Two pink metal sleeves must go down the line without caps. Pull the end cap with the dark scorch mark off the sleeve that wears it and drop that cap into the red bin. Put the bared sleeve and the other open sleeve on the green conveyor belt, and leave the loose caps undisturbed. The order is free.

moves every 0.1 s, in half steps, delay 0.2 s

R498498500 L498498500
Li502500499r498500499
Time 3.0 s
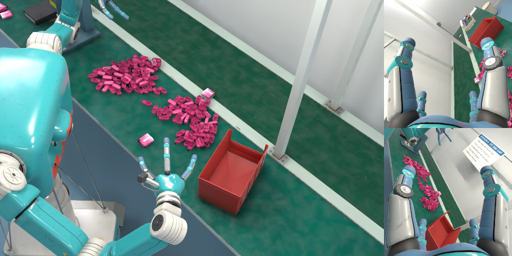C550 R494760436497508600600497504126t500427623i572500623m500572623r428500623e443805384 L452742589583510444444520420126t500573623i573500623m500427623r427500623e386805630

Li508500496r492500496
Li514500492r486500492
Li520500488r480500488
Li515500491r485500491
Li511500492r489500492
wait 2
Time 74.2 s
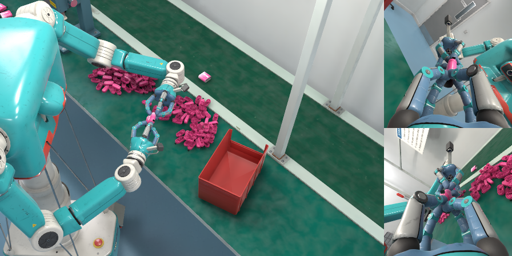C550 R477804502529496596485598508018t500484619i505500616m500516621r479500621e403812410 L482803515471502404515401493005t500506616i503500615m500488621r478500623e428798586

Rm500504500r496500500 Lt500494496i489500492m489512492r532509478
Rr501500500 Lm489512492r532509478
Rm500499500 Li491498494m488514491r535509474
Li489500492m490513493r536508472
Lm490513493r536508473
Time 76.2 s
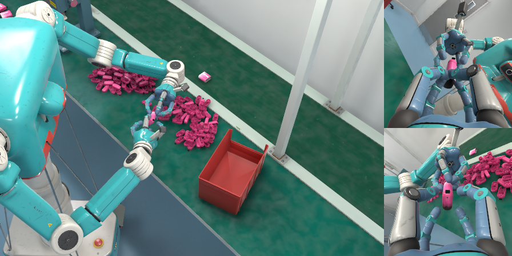C550 R476804505509524597503597476044t500471623i529500623m500529623r472500623e420803403 L482803516470502405515401493006t500506616i503500616m500487621r478500622e428798586

Lm490513492r536508472
Rt500502500i497500500m500497500r503500500 Lm490513492r536508473
R498498499498502499500i496500499m500496499r505500499 Lm490513493r536508473
R498496499496504499500t500510497i484500494m500484494r516500494 Lm490513493r536508473
Rt500504500i495500500m500495500r505500500 Lm490513492r536508472
Rt500510501i491500501m500491501r509500501 Lm490513492r536508472
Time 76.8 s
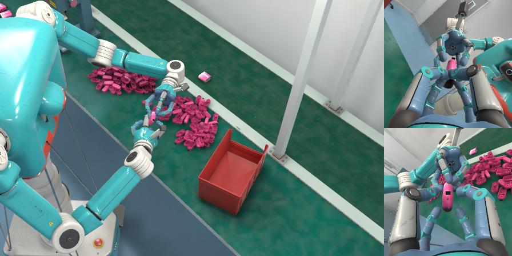C550 R476804505509524597503597475042t500472623i528500623m500528623r473500623e421803403 L482803516470502405515401493006t500506616i503500616m500487621r478500622e428798586

Rt500508502i505500502m500504503r495500502 Lm490513493r536508473
Rt500506500i498500499m500498499r503500499 Lm490513493r536508473
Rt500510493i481500489m500482489r520500489 Li491498493m489515491r535509474
R499498502t500518485i467500478m500466476r533500477 Li488500492m490513493r536508473
Rt500523481i463500472m500463470r536500471 Li488500491m490513492r536508472
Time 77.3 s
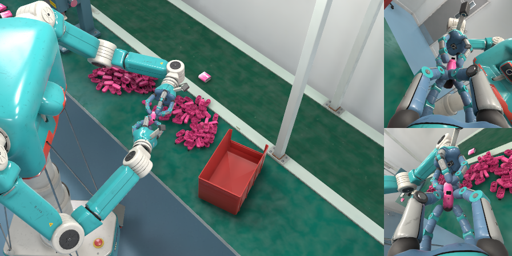C550 R476804505511526596503596474026t500482624i521500623m500521623r479500623e421803403 L482803516470502404515401493005t500506616i503500616m500487621r478500622e428798586

Rt500519487i470500480m500470479r531500478 Lm490514492r536508472
Rt500515491i474500483m500473482r528500482 Lm490514493r536508473
Rt500517489i470500480m500469479r531500479 Lm490514493r536508473
Rt500518489r531500478 Lm490514493r536508473
Lm490514492r536508472
Rt500520487i468501476m500467475r534501474 Lm490514492r536508472
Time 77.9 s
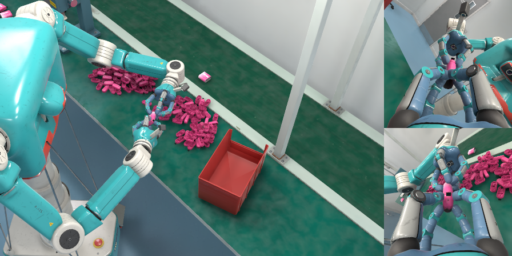C550 R476804505511526596503596473021t500483620i518500621m500518621r482500621e421803403 L482803516471502404515401493006t500506616i503500616m500487621r478500622e428798586

Rt500521485i466501474m500465472r535501472 Lm490514492r536508472
Rt500521486m500465473 Lt500495497i490500493m492512494r532507478
Ri466501474r535501472 Lt500498499i496500497m497505498r515503493
Lt500501500i501500500m500499500r499500500
Lt500502500i502500500m500498500r498500500
Rt500517490i471501480m500469478r531501478 Lt500503500i504500501m500496500r498500500
Rt500513493i476501486m500474484r526501484 Lt500503500i504500500m500495500r498500499
Ri476501486r526501484 Lt500514503i518500504m500486501r490500500
Ri476502485r526501483 Lt500520505i524500506m500481502r483500500
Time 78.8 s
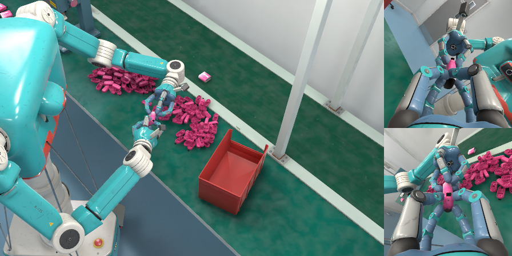C550 R476804505511526596503596473021t500484620i517500621m500518621r482500621e421803403 L482803516470502404515401493010t500509617i505500616m500485621r475500623e428798586

Ri476502485r526502483 Lt500520505i523500506m500485502r488500501
Ri476502485r526502483 Lt500513503i516500504r496500500
Ri476502485r526502483 Lt500507501r503500500
Ri476502485r526502483 Li505500501
Ri476502485r526502483 Lt500504500i505500500m500497500r501500500
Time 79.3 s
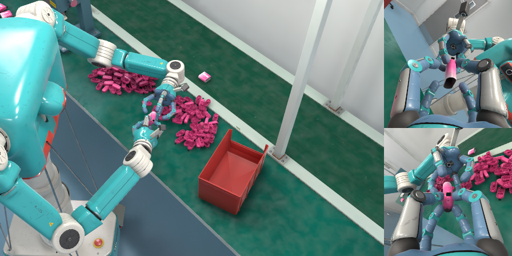C550 R476804505511526596503596474021t500483621i518500621m500518621r482500621e421803403 L482803516470502405515401493050t500531622i529500622m500467623r461500623e428798586

R499498502503504503500i476502485m500474483r526502483 L499496502503500505500t500508500i509500500m500492500r494500500
R501498502509506505500i476502485r526502483 L499496504505500514500r494500500
R505498505515510506500i476502485r526502483 L499496504506498522500
R506498510520512510500i476502485r526502483 L500498506509498527500t500498500i499500500m500501500r502500500
R505498512522514512500i476502485r527502483 L500498506510500532500t500494500i491500499m500509499r509500499
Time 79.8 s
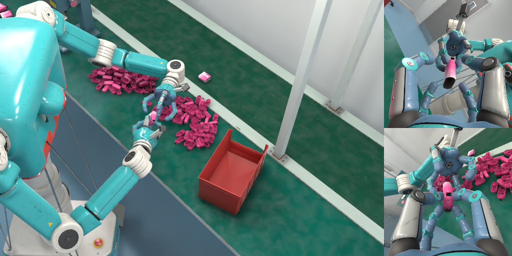C550 R476804506513523597501597477021t500483621i518500621m500518621r482500621e419804404 L482803516470502405520402491065t500540623i539500623m500461623r461500623e428798586

R505498512524514511500i476502485r527502483 L499496504510500534500t500499500i498500500m500502500r502500500
R508500510522514510500i476502485r527502483 L498496501511498534500t500492499i488500498m500511498r512500498
R506500510520512510500i476503485r527502483 L498496501512498532500t500501500i502500500m500498500r498500500
R504498507516510509500i476503485r527503483 L499496502510500534500
R503496505513508506500i476503485r527503483 L499496502510500534500m500495501
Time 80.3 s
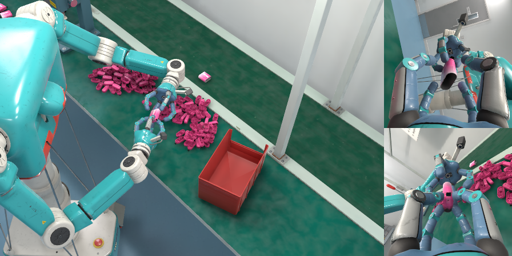C550 R479804508523505597489599497021t500483621i518500621m500518621r482500622e411809411 L483803517471502404548414483059t500537623i535500623m500465623r465500623e428796588

R501498502t500513493i476503485r527503483 L500498500510498532500
Ri476503485r527503483 L498496499509498529500
R498496499500500500500i476503486r527503483 L498496499508500525500
Ri476503486r527503483 L498496499506500516500
Ri476503486m499474483r527503483 L499496502504500509500
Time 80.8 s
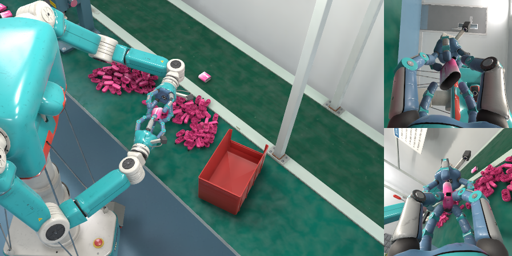C550 R480804510529497596485599508021t500483621i518500621m500518621r482500622e407812415 L483803517471502404572435477062t500538623i537500623m500463623r463500623e429795590

Ri476503485m499474483r527503482
Ri476503485m499474483r527503482
Ri476503485m499474483r527503482 L498498499
Ri476503485m499474483r527503482 Lt500498500i498500500m500502500r502500500
Ri476503485m499474483r527503482 L497496497504500499500t500496500i496500500m500505500r504500500
Ri476503485r527503482 L497496495509500498500
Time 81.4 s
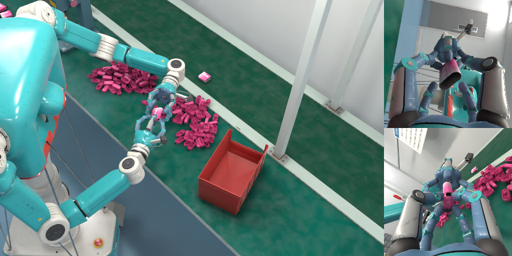C550 R480804510529497596485599508021t500483621i518500621m500518621r482500621e407812415 L483803517471503404577442475062t500538623i537500623m500463623r463500623e429795591

Ri476503485r527503482 L498496493511502499500t500496500i496500500m500505500r504500500
Ri476503485r527503482 L498496493513502499500t500496500i496500500m500504500r504500500e504496499
Ri476504485r527503482 Lt500496500i496500500r504500500
Ri476504485m499473482r527503482 Lt500494499i491500498m500509498r509500498
Rt500512493i476504485m499473482r527503482 L498496499t500499500i500500501m500501500r501500500
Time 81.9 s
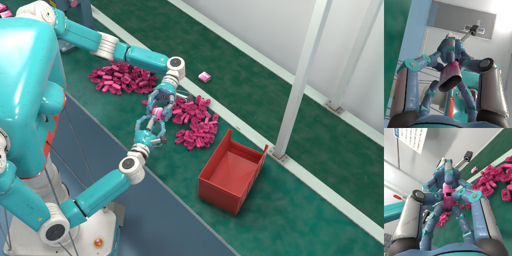C550 R480804510529497596485599508021t500483621i518500621m500518621r482500621e407811415 L483803516470511405577444469050t500532623i532500623m500469623r468500623e430793591

Ri476504485m499473482r527503482 Lt500496501i497500501m500504501r503500501
Ri476504485m499473482r527503482 Lt500497501i498500501m500503501r502500501
Ri476504485m499473482r527503482 Lt500496500i495500500
Ri476504486m499473482r527504482 Lt500495500i495500500m500505500r505500500
Rt500512494i476504486m499473482r527504482 Lt500499500i495500500m500501500r505500500
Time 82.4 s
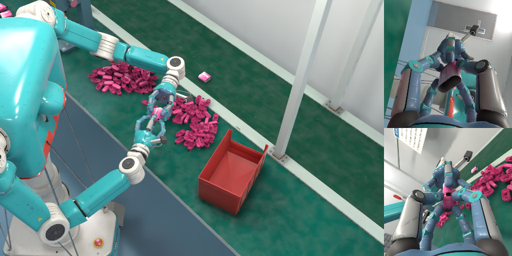C550 R480804510529497596485599508021t500483621i517500621m500517621r482500621e407811415 L482803516470511405577444469039t500527623i527500623m500474623r473500623e430794591

Ri476504486m499473482r527504482 Li495500500
Ri476504486m499473482r527504482 Lt500500499i495500500r505500500
Ri476504486m499473482r527504482 Li495500500r505500500
Ri476504486m499473482r527504482 Li495500500r505500500
Ri476504486m499473482r527504482 Li495500500r505500500
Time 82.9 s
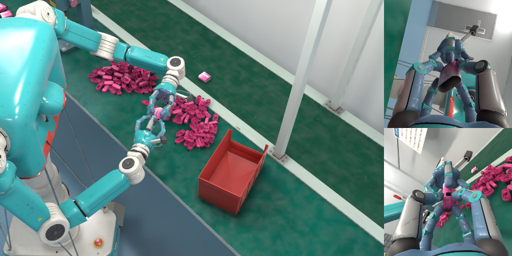C550 R480804510529497596485599508021t500483621i517500621m500517621r482500621e407811415 L482803516470511405577444469038t500527623i520500623m500475624r479500623e430794591

Ri476504486m499473482r527504482 Li495500500r505500500
Ri476504486m499473482r527504482 Li495500500r505500500
Ri476504486m499473482r527504482 Li494500500r501500500
Ri476504486m499473482r527504482 Li494500500
Ri476504486m499473482r528504482 Lt500493498i490500495m500511496r511500495
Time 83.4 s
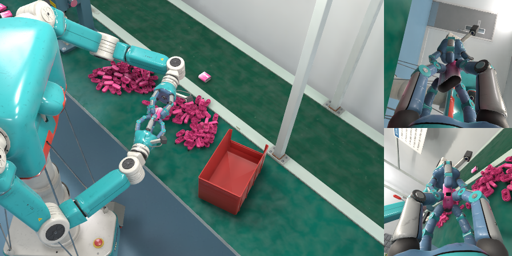C550 R480804510529497596485599508021t500483621i517500621m500517621r482500621e407811415 L482803516470511405577444469038t500527623i514500624m500475624r484500624e430794591

Ri476504486m499473482r528504482 Lt500482492i476500483m500527486r527500483
Ri476504486m499473482r528504482 Lt500477489i471500477m500532482r533500477
Ri476504486m499473482r528504482 Lt500479489r531500478
Ri476504486m499472482r528504482
Ri476504486m499472481r528504481 Lm500530483
Rt500507496i485502492m499482490r518502490
Rt500501500i497501499m500497499r503501499
Rt500499500i501500500m500501500r499500500
Rt500498500i502500500m500502500r498500500
Rt500497500i503500500m500503500r497500500
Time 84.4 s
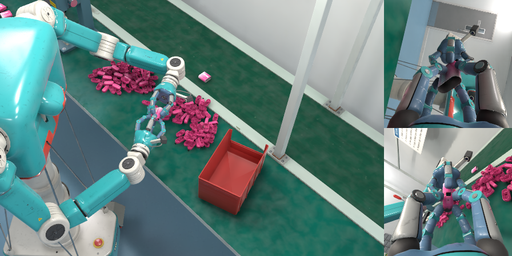C550 R480804510529497596485599508022t500482621i518500621m500518621r481500622e407811415 L482803516470511405577444469034t500524622i511500623m500477623r486500623e430794591

Rt500497500
Rr498500500
Rt500499500m500502500r498500500
R499496502502500501500t500498501i503500501m500503501r497500501
R499498502506502500500t500497501i504500501m500504501r497500501
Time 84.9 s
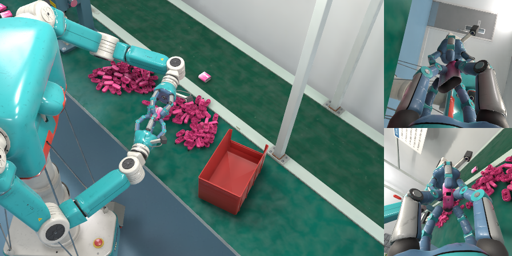C550 R480804510529497596485599508030t500478621i522500622m500522622r478500622e407811415 L482803516470511405577444469034t500524622i511500623m500477623r486500623e430794591

R499498502510504501500t500496501r497500501
R498498499513502499500t500497501 Lm499530483
R498498499511502499500 Lm499530483
Ri501500500m500501500 Lm499530483
Lm499530483
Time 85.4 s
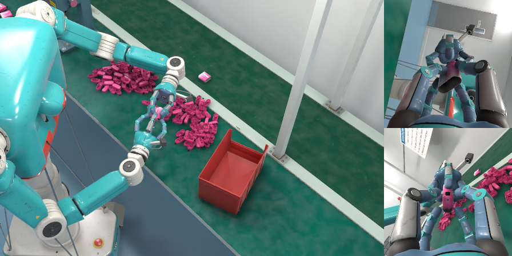C550 R480804510530489595485598516038t500474623i525500623m500525623r474500623e404813419 L482803516470511405577444469034t500524622i511500623m500477623r486500623e430794591

Lm498530483
Lm498530483
Rt500506500i494500500m500494500r507500500 Lm498530483
Rt500512500i489500500m500489500r512500500 Lm498530483
Rt500512500i489500500m500489500r512500500 Lm498530483
Rt500503499i497500499m500497499r504500498 Lm498530483
Rt500510494i486500492m500484492r516500491 Lm498530483
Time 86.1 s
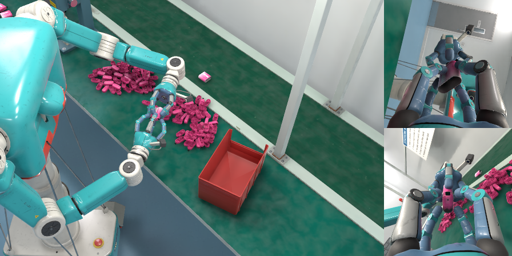C550 R480804510531488594485597517030t500479623i522500623m500522623r478500623e403813420 L482803516470511405577444469034t500524622i511500623m500477623r486500623e430794591

Rt500518488i475500483m500473482r527500481 Lm498530483
Rt500519488i473500482m500471481r529500481 Lm498530483
Ri475500484m500473482r527500482 Lm498530483
Lm498530483
Lm498530483
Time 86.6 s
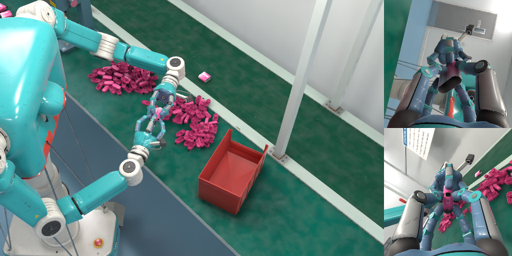C550 R480804510531488594485597517022t500483622i517500621m500518622r482500622e403813420 L482803516470511405577444469034t500524622i511500623m500477623r486500623e430794591

Lm498530483
Lm497530483
Rt500520487i472500481m500470479r530500479 Lm497530483
Rt500522485i469500478m500467476r533500475 Lm497530483
Rt500525483i466500474m500464472r536500471 Lm497530483
R497498495m500464471 L500494506m497530483
R492500483t500524483 L502494515m497530483
R488502474 L505494520t500477488i469500474m497533479r534500474
R492502475 L507494521t500474486i466500470m500537475r536500470
Lt500472483i464500465m500540470r539500465
hold
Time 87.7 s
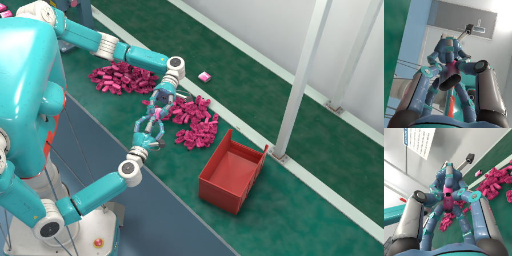C550 R479804509531488594486597517021t500484622i517500621m500518622r483500622e402813419 L482803516469511406576444468034t500524622i511500623m500477623r486500623e430793591

hold
R499500489 L504496509i464500466m500539471
R499500496 L501498502
R499500496 L501498502
Rt500519488i472500482m500471481r529500480 L501496502
Rt500507497i489500495m500489495r511500495
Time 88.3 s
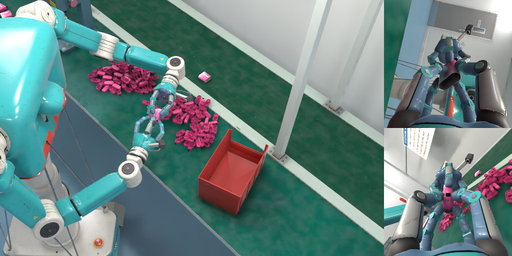C550 R479805509531488594485597517021t500484621i517500621m500518622r483500622e402813419 L482803516470511405577444469033t500524622i511500623m500477623r486500623e430793591

Rt500499500i501500500m500501500r499500500
Rt500498500i502500500m500502500r498500500
Rt500497500i503500500m500503500r497500500
Ri502500500m500502500r497500500
Ri502500500m500502500 Lt500477488i469500475m500534479r533500474
Ri501500500m500501500 Lt500480490i473500479m500530482r530500478
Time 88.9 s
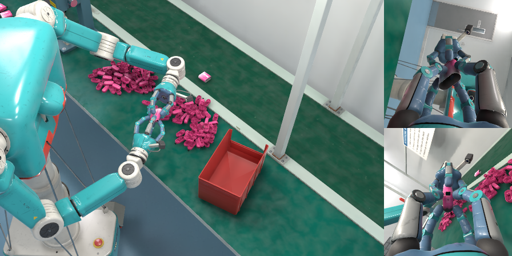C550 R479805508531488594485597517028t500480622i520500622m500521622r479500623e402813419 L483803516470511405577444469033t500524622i510500622m500477623r486500623e430793591

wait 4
R499496502
R501496504
hold
hold
Rt500502501i499500501m500498501r503500500
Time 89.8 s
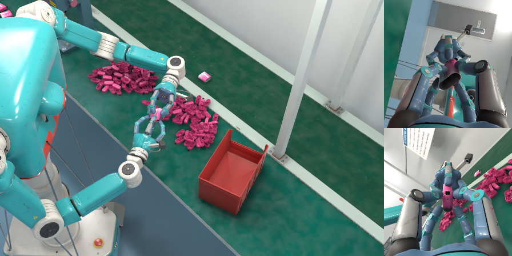C550 R479805509531488594485597517030t500479622i521500622m500523622r477500623e402813419 L483803516470511405577444469034t500524622i511500623m500477623r486500623e430793591

Rt500508501i491500501m500490501r510500500
Rt500505498i492500497m500491496r510500496
Rt500514491i479500488m500478487r522500487
R498496501t500518487i474500481m500473480r528500481
Ri475500484m500474483r526500483
Rt500519488i473500482m500472481r529500480
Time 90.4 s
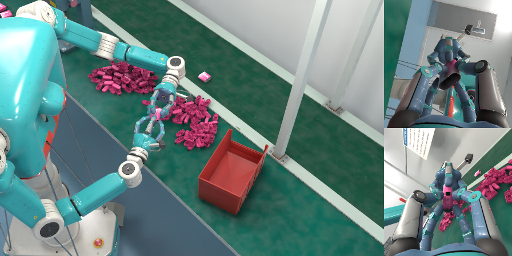C550 R479805509531488594485597517022t500483622i517500622m500518622r482500622e402813419 L483803516470511405577444469034t500524622i511500623m500477623r486500623e430793591

Rt500516491i477500486m500476485r525500484
hold
Rt500519488i474500482m500472481r529500480
Rt500521486i470500478m500469477r532500476
Rt500523484i468500475m500466474r535500473 Lt500477488i469500475m500534479r533500474
Lt500475486i467500471m500537475r536500470
R497498497r535500472 L499496502t500472483i464500466m500539470r539500465
R495498488 L502494509
R491500479 L504494516
R491502479 L505494518m500539471
R495502482t500523484i467500474m500466473
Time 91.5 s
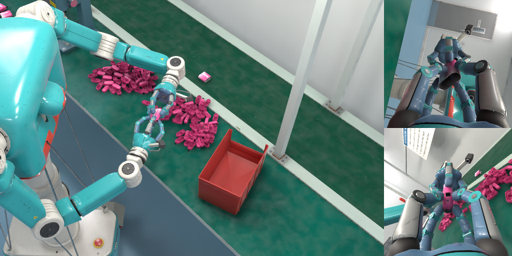C550 R479805508531488594486597517021t500483621i517500621m500518622r482500622e402813419 L482803516469511405577444468033t500524622i511500622m500477623r486500623e430793591

hold
Rt500517489i472500479m500471478r529500477
Rt500513492i476500484m500475483r525500483
R498502493t500510495i482500489m500480488r519500488 L504496507
R502500501t500506498i487500493m500486492r514500492 L502498501
R502498507t500501500i493500496m500492496r508500496 L499498496
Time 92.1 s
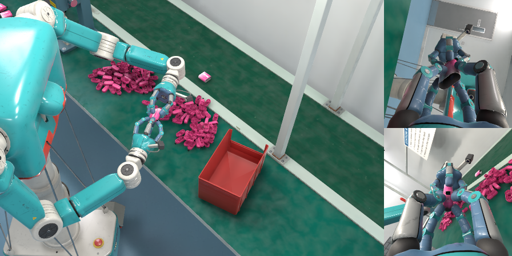C550 R478804508531488594486597517018t500486619i516500621m500517621r484500622e401813419 L482803516469511406577444468033t500524622i511500622m500477623r486500623e430793592

R501498511t500498502i499500499m500498499r502500499 L496498491t500475486i466500470m500537475r536500470
R499496510 Lt500474485i465500468m500538473r537500468
Rm500499499r501500499 Lt500473483i464500466m500539471r538500466
Rt500502499m500499500r501500500
hold
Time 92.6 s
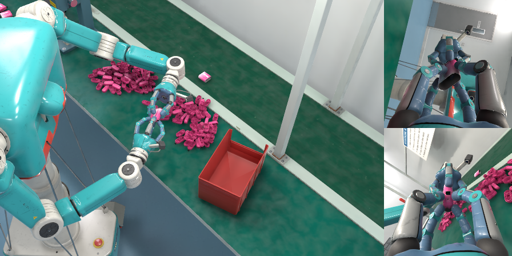C550 R479805508531488594485597517021t500483621i518500621m500517621r483500621e402813419 L483803516470511405577444469033t500524622i511500622m500477623r486500623e430794592

hold
R498496506 L497494495
R497496503r503499499 L498494499
Rt500501500i499500500m500499500r501500500 L498494499
Rt500499500i501500500m500501500r499500500
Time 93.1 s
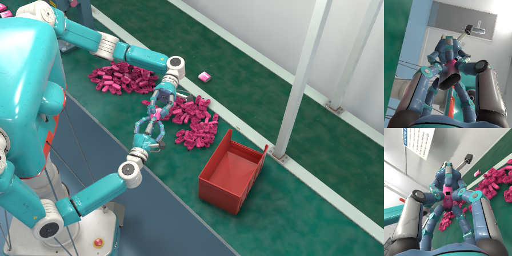C550 R479805508531488594485597517023t500483621i518500621m500519622r482500621e402813419 L483803517470511405577444469033t500524622i511500622m500477622r486500623e430793592

Rt500498500i502500500m500502500r498500500
Rt500497500i503500500m500503500r497500500
Rt500498500i502500500
Lt500478489i469500475m500534479r533500475
Rm500500499 Lt500481491i473500479m500530483r530500479
hold
Lt500480490m500530482
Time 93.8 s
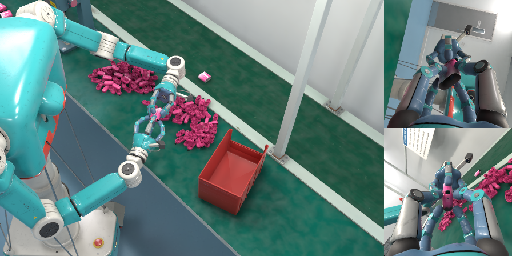C550 R479805509531488594485597517029t500479621i521500621m500522622r479500622e402813419 L483803516470511405577444469033t500524622i511500622m500477623r486500623e430793592

hold
Rm500500501
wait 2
Rt500496501i504500501m500504501r496500501
Rt500494501i506500501m500505501r495500501
Rt500494501m500506501r494500501
Rt500496501i504500501
Ri503500501
hold
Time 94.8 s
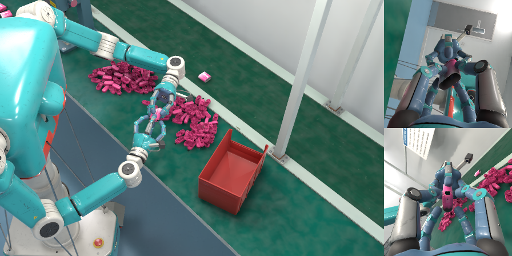C550 R479805509531488594485597517039t500474622i526500622m500526623r474500623e402813419 L483803516470511405577444469034t500524622i511500622m500477623r486500623e430793592

R499496502
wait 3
Rt500508500i492500500m500492500r507500500
Rt500512500i488500500m500489500r511500500
Rt500512500i488500500m500488500r511500500
Rt500504500i494500500m500494500r507500500
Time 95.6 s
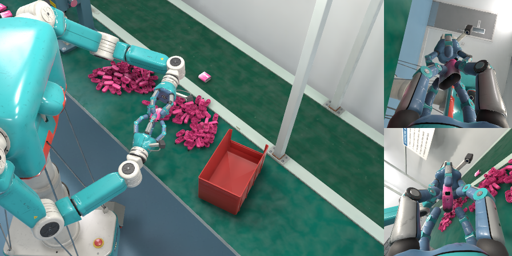C550 R479805509531488594485597517040t500474623i527500623m500527623r473500623e402813419 L483803516470511405577444469034t500524622i511500622m500477623r486500623e430793592

R498496499t500507495i489500494m500488494r511500494
Rt500518488i474500482m500473482r526500483
Rt500528480i463500469m500463469r536500470
Rt500522486i471500479m500470478r530500479
Rt500521487i472500480m500471479r529500480 Lt500477488i469500475m500533479r533500474
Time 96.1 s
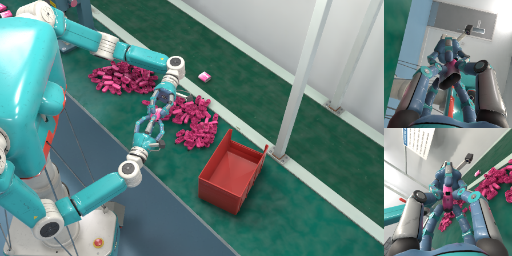C550 R479805509531488594485597517023t500482622i517500622m500518623r482500622e402813419 L482803516470511405577444469034t500524622i511500622m500477623r486500623e430793592

Rt500519488i473500482m500472480r528500481 Lt500478489i470500477m500532480r532500476
Rm500472481r527500482 Li471500477
Rt500522486i470500479m500469477r531500478 Lt500476487i468500473m500535477r534500472
Rt500524484i467500475m500466473r533500474 Lt500473485i465500469m500538473r537500468
Rt500525483i466500473m500465471r535500472 Lt500472483i464500466m500539471r538500466
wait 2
R499496502 L499496498
R500496506 L498498493
R500496506t500523485i469500476m500467474r532500475 L496498493t500474486i467500471m500537475r536500470
R494496492t500523484i468500475m500466473r533500474 L500494508t500474484i466500469m500538473r537500468
R471508416t500525483i466500473m500465471r535500472 L527484584t500472483i464500467m500539471r538500466
R444524325 L559472673502500501500
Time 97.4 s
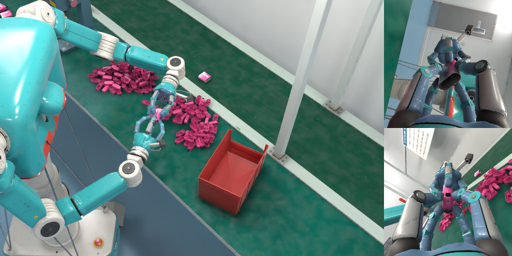C550 R479805509531488594485597517021t500483621i517500622m500517622r482500622e402813420 L482803516470511405577444469033t500524622i511500622m500477622r486500623e430793591

R443522337t500514491i478500482m500477481r522500483 L552470661
R471504432m500477482 L519482567
Rt500490507i509500508m500509507r491500508 L504496516
R500496500t500492507i508500508m500507507r492500508 Lt500478489i470500476m500533480r533500475
Rt500494505i507500505m500507505r493500505 L498496499t500480490i473500479m500530482r530500478
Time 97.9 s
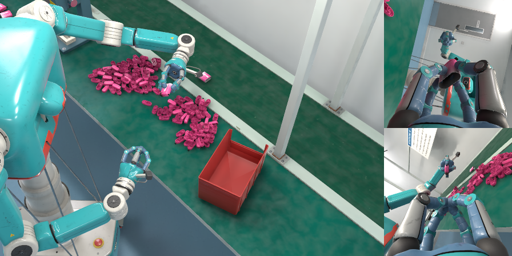C550 R470809482531489594485597517000t500494617i505500616m500506617r494500616e387815402 L492799543470512405577444468033t500524622i510500622m500477622r486500623e436783598

Rt500508496i488500493m500487493r512500493
R503494511t500503499i495500498m500496498r505500498 L494498490
R509492529t500510495i485500492m500485492r515500492 L489502470
R516490550t500499501i500500501m500499500r499500501 L481504447
R523488568t500496502i506500503m500505503r494500503 L476506429
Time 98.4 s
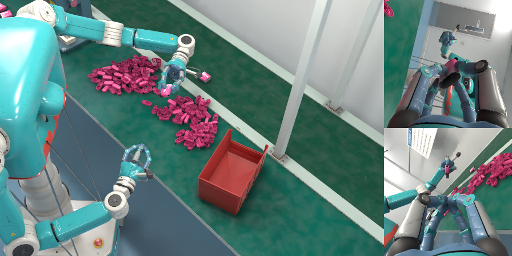C550 R471808484531488594485597517004t500491621i507500620m500508620r493500620e388815403 L491799542469512406577444468034t500524622i511500622m500477623r486500623e435784598

R525484577 L472508420
R522486570t500497502 L473508424
R518488557t500499501 L477506438
R512490540 L485502457
R507492529 L489502470
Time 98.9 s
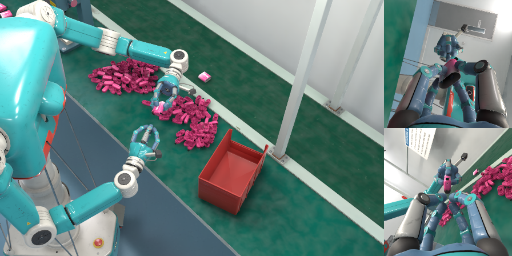C550 R477806502531488594485597517011t500487623i512500623m500512623r488500623e398814414 L485802522469512406577444468034t500524622i511500622m500477623r486500623e432790594

R503494519 L491500481
R504494516 L492498485
R503492519 L491498479498500499500t500477488i470500476m500533479r533500474
R502490521i501500501 L490498475t500475486i467500472m500536475r536500470
Rr500500501 L488498476t500472483i465500468m500539471r538500466
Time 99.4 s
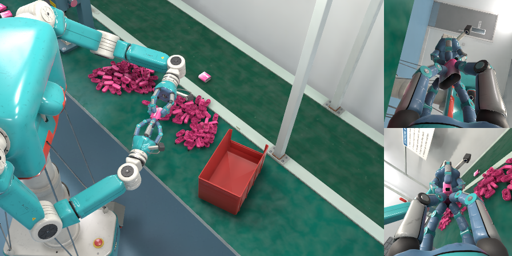C550 R479805507531489594485597517012t500487623i512500622m500512623r488500622e401814418 L483803518470512405577445469033t500524622i511500621m500477622r486500623e430792593

R500488523r499500502 Li465500469m500539472
Rm500501501
Rt500501500
R501490521505494497500i501500502r499500503
R502490521514488493500
R502490523521484491500
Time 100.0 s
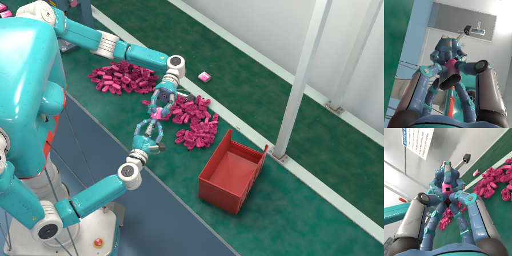C550 R479806507531489594485598516012t500487623i512500622m500512623r488500622e401813418 L483803517471512405577444470033t500524622i510500621m500477622r486500622e430793593

R502490523522484489500
R500488523517488490500i502500502
R498486522510494494500
Rr499500501
Ri504500503
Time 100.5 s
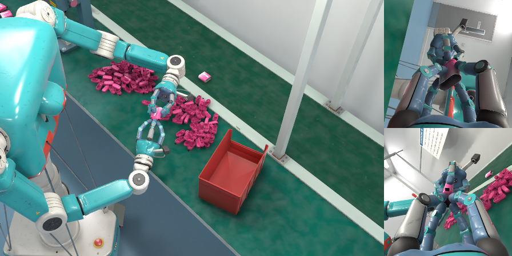C550 R479806507520473594489595529011t500488623i511500622m500512623r487500624e404812425 L483803517471512405577444469033t500524622i510500621m500477622r486500623e430793593

Ri505500503m500501501
R500486525496502501500r500500501
R498486524488508505500i506500503
R498486522481514503500
R498486522476516498500i507500503m500501500
